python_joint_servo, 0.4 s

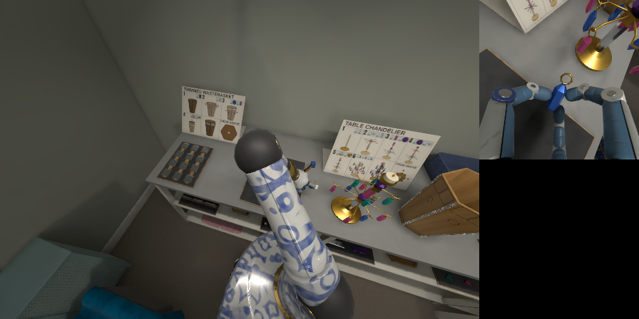R joints -58 48 -41 122 -35 24 -133, 480 -5 911, 28 -61 -74, -95 -27 -14, 24, tips 0 -21 133, 16 9 132, -17 10 132. Torso joints 589. Base. Head 20 52. Camera 11 176 1607, 58 21 -79, 34 -94 0
arm.servo_j([-1.007, 0.833, -0.712, 2.130, -0.608, 0.422, -2.316])
arm.gripper.move(0.024)
arm.move_thumb(0.000, -0.021, 0.133)
arm.move_index(0.016, 0.009, 0.132)
arm.move_middle(-0.017, 0.010, 0.132)
torso.move(0.589)
base.move(0.000, 0.000, 0.000)
head.move(0.348, 0.908)

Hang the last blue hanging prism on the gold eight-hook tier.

arm.servo_j([-1.395, 1.246, -0.973, 2.399, -0.744, 0.240, -2.044])
arm.gripper.move(0.021)
arm.move_thumb(0.000, -0.019, 0.132)
arm.move_index(0.017, 0.008, 0.132)
arm.move_middle(-0.016, 0.008, 0.131)
torso.move(0.590)
